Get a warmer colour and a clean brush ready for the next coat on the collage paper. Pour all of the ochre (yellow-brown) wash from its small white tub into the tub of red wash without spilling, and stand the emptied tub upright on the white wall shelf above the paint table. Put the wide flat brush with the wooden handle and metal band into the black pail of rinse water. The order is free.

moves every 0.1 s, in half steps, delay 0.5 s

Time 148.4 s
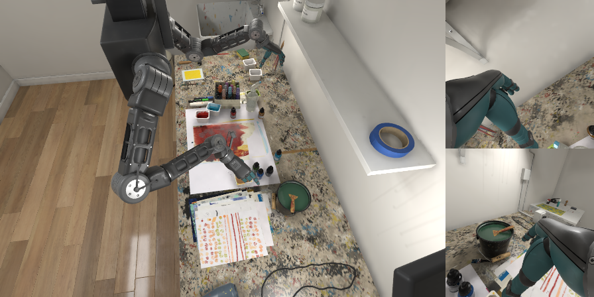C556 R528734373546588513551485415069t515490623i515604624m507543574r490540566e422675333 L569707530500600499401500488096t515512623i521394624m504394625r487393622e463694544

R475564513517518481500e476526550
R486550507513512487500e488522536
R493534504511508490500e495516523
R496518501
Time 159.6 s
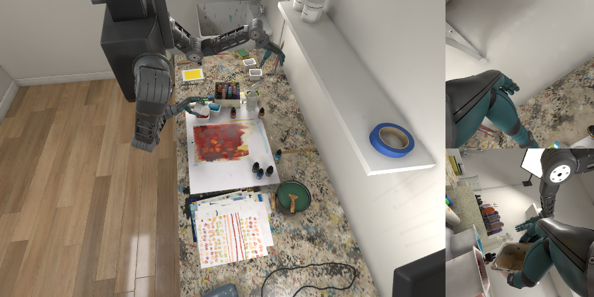C556 R469752490592538487537431562050t515511624i521576625m504576625r488575622e419706400 L569707530501600499401500488096t515512623i521394624m504394625r487393622e463694544

R505500495508500508500
R508496492515500516500
R511492490522500521500
R511488488525500526500
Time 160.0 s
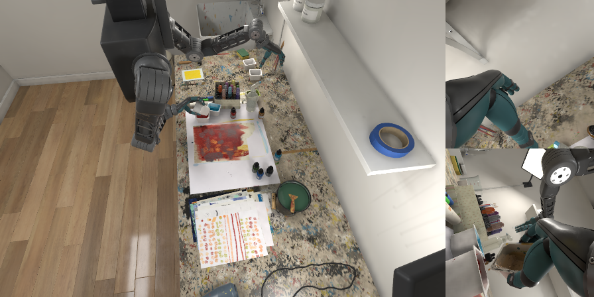C556 R469752490592538487537431562050t515511624i521576625m504576625r488575622e419706400 L569707530501600499401500488096t515512623i521394624m504394625r487393622e463694544

R513484487527500527500
R513478487528500529500
R513472487528500529500
R513462487527502527500
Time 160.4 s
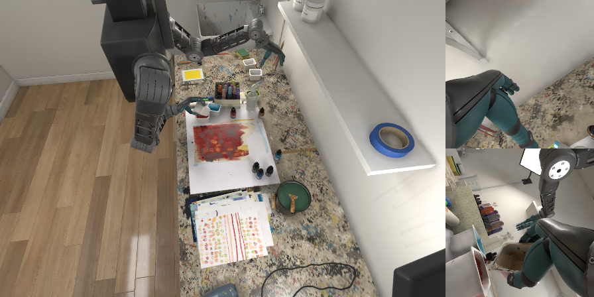C556 R471751489588546490543430557050t515511624i521576625m504576625r488575622e418705396 L569707530501600499401500488096t515512623i521394624m504394625r487393622e463694544

R516448485528504523500
R526424484527508517500
R540410476526514512500
R561418465525518508500
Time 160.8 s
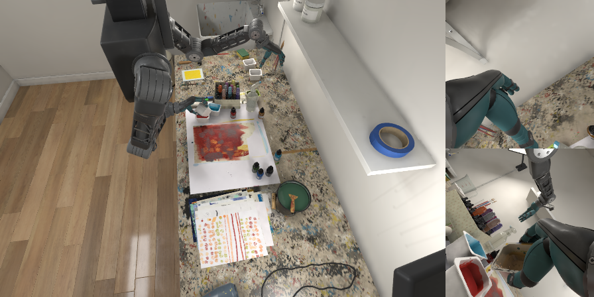C556 R473748486577564501557431543050t515511624i521576625m504576625r488575622e415704388 L569707530501600499401500488096t515512623i521394624m504394625r487393622e463694544

R578436454525518508500e496494483
R592446447525518508500
R595450446525518508500
R595454446525518508500
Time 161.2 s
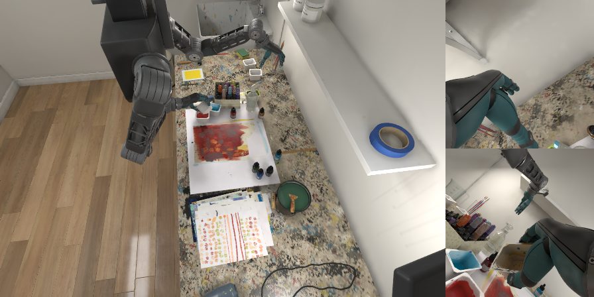C556 R477736484567574511569433527050t515511624i521576625m504576625r488575622e412701381 L568707530500600499401500488096t515512623i521394624m504394625r487393622e463694544

R595454446525518508500
R595454446525518508500e529512499
R595454446525518508500e551518493
R595454444525518508500e554520496
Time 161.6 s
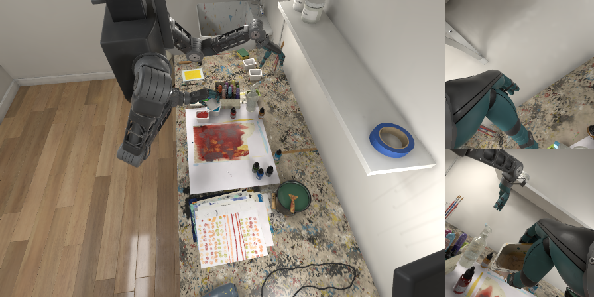C556 R493723474563576517576435506050t515511624i521576625m504576625r488575622e412701378 L569707530501600499401500488096t515512623i521394624m504394625r487393622e463694544

R595452446525516508500
R590448447525518508500e555518509
R588442448525518508500e573518505
R586436448525518508500e571518514
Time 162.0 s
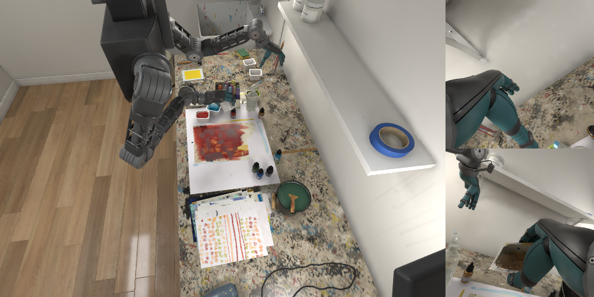C556 R513714463561576523579441485050t515511624i521576625m504576625r488575622e419703377 L568707530501600499401500488096t515512623i521394624m504394625r487393622e463694544

R580432449523518507500e576514516
R573426451524518510500e587510516
R571418451524518510500e602504511
R564412453525516508500e603498518
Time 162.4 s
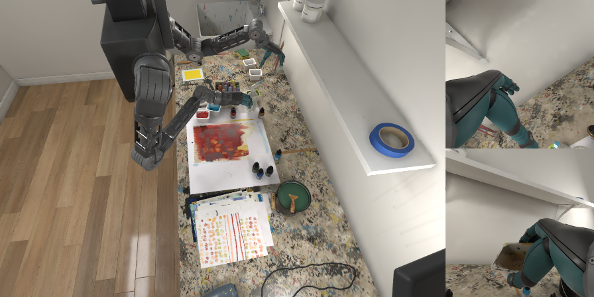C556 R532703452560575529579450465050t515511624i521576625m504576625r488575622e431707378 L568707530501600499401500488096t515512623i521394624m504394625r487393622e463694544

R557408458525516508500e609492517
R550404460525518508500e611482526
R546398461524518510500e617472525
R539396464524518510500e620460522
